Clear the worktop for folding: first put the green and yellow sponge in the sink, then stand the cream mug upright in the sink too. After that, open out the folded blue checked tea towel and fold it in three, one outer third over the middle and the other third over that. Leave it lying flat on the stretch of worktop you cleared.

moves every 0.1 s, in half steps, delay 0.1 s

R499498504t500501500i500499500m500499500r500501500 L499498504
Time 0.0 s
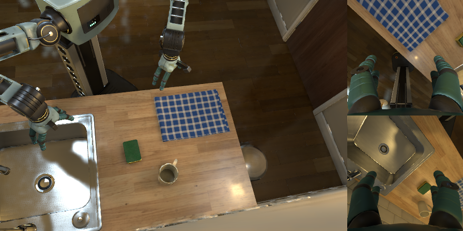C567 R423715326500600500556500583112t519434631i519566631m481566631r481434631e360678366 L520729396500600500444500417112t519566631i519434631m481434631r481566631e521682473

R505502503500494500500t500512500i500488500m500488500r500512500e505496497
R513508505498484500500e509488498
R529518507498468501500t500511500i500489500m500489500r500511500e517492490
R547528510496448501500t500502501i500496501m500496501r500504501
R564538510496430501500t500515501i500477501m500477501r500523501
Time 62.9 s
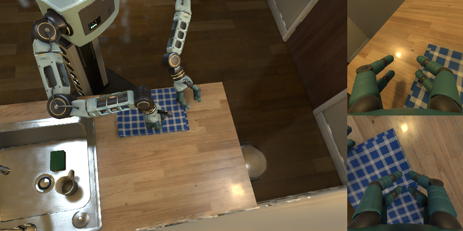C567 R513766356531595492475500403010t519487631i519513631m481513631r481487631e422731355 L553770386552564443420512442045t519531631i519469631m481469631r481531631e532701486

hold
hold
R500500500 L497498503
L497496503
hold
L499498504
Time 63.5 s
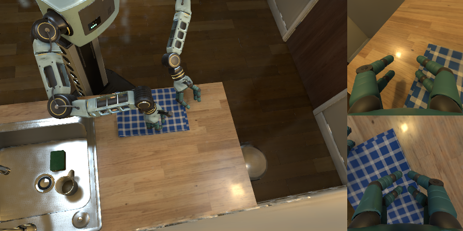C567 R514766355530595492475500403010t519487631i519513631m481513631r481487631e422731355 L553770386552564443420512441045t519531631i519469631m481469631r481531631e532701486

hold
hold
R509506513 L502504499
R521516522 L505508495
R528530530 L506514493
R526542529 L506516493
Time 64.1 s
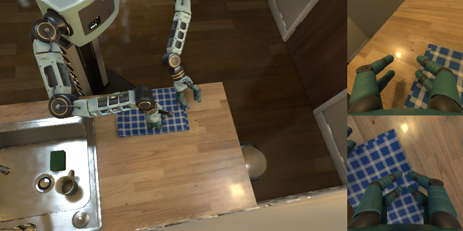C567 R515767357530595492475500403010t519487631i519513631m481513631r481487631e424732356 L553771386552564443420512441045t519531631i519469631m481469631r481531631e532702486

R516542520 L503514497
R507536512 L502510499
R501520504 L500506502
hold
hold
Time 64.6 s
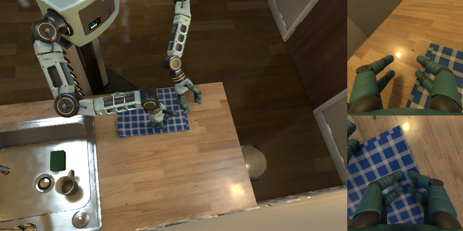C567 R519775360530595492475500403010t519487631i519513631m481513631r481487631e427734358 L554773384552564443420512442045t519531631i519469631m481469631r481531631e531704484

R500500502
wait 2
L498500501
L498506501
L498510501
L500514502
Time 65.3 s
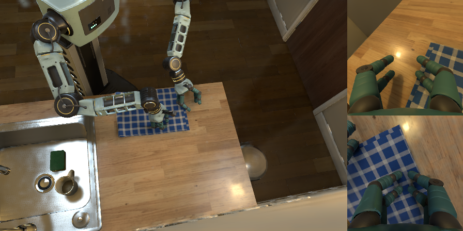C567 R519775360530595492475500403010t519487631i519513631m481513631r481487631e426734358 L554774384552564443420512441045t519531631i519469631m481469631r481531631e531704484

L500514502
L499514504
L499498504
hold
Lr500502501
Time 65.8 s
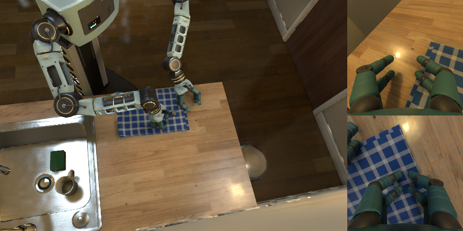C567 R519775360531595492475500403010t519487631i519513631m481513631r481487631e427734358 L554775384551564443420512441045t519531631i519469631m481469631r481530631e531705484

L500498502
hold
hold
L498500501
L498502501
L498506501
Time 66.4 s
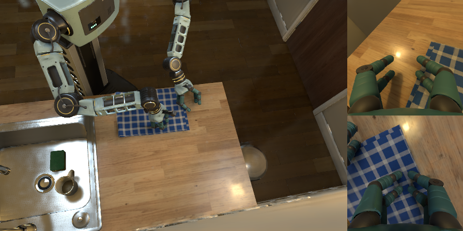C567 R519775360530595492475500403010t519487631i519513631m481513631r481487631e427734358 L554775384552564443420512441045t519531631i519469631m481469631r481531631e531705484

L500508502
hold
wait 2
R500502502 L499508504
R500506502 Lr500503501
R500510502 L499506504
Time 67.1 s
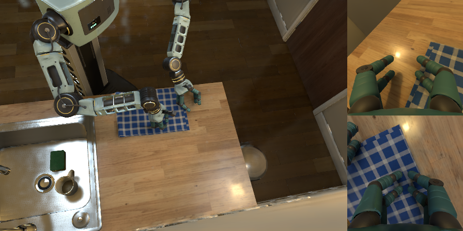C567 R519775360531595492475500403010t519487631i519513631m481513631r481487631e427734358 L554775384551564442420511441045t519531631i519469631m481469631r481530631e531705484

R500514502
R500514502
R500514502
R500498502 L500504502r500504501
hold
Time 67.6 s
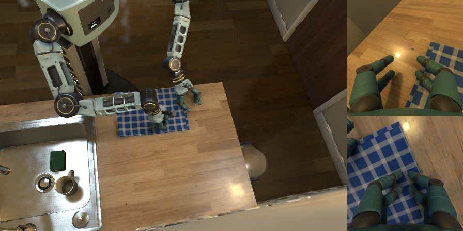C567 R519777360530595492475500403010t519487631i519513631m481513631r481487631e426735359 L554775384551564442420511441045t519531631i519469631m481469631r481530631e531705484

hold
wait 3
Lr500504500
R497500497 L500506502
R488500491
R478500482 Lr500504501
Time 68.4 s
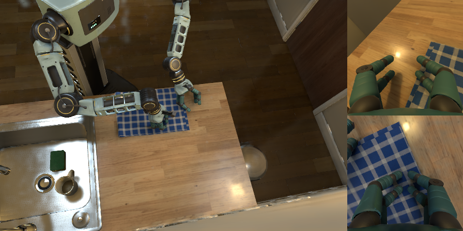C567 R519777360530595492475500403010t519487631i519513631m481513631r481487631e426735359 L554775384551564442420512441045t519531631i519469631m481469631r481531631e531705484

R471500476
R467500473 Lr500504501
R467500473
R469500474m500502501
R469500474
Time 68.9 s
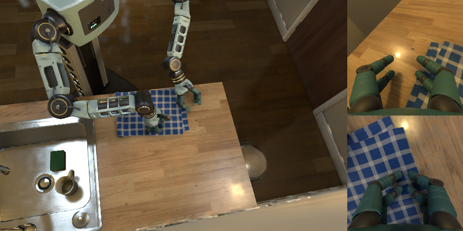C567 R513777356531595492475500403010t519487631i519513631m481512631r481487631e421734356 L554775384551564442420512441045t519531631i519469631m481469631r481531631e531705484

R469500474m500503501 Lr500505501
R467500473
R467500473m500504501
R467500473
R469500474m500504502
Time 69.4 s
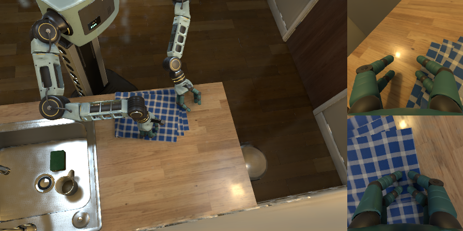C567 R507777350531595492475500403010t519487631i519513631m481512631r481487631e414733354 L554775384551564442420512441045t519531631i519469631m481469631r481531631e531705484

R469500474
R469500476m500501501
R469500476m500499499
R469500474m500498499
R469500474
